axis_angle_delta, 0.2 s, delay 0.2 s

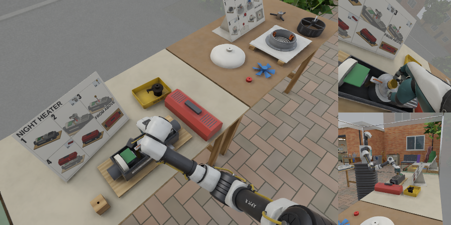R 523 -421 137, 0 -1 -100, 83 -56 0, 21, tips 16 21 124, 15 72 126, 6 43 74, -10 41 63, -22 40 58. Base. Camera 239 -42 931, 25 -54 -80, -92 -40 -1

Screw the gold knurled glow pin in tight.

position: 0.1 0.0 0.0; rotation: 0.01 0.00 1.00 47.9; gripper: 2.1; thumb: 0.1 0.0 0.0; index: 0.0 -0.1 0.0; middle: 0.0 0.0 0.0; ring: 0.0 0.0 0.3; little: 0.0 0.0 0.1
base: 0.0 0.0 0.0
